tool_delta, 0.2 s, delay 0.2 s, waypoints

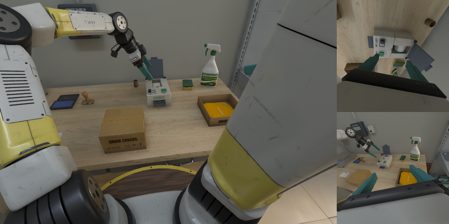R 276 173 444, -46 45 77, 85 -2 52, 110. L -98 327 758, 41 86 31, -15 -28 95, 90. Camera 514, 0 62 79, 100 0 0

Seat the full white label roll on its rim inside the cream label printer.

R500501500500500500500 L502477463496499503500
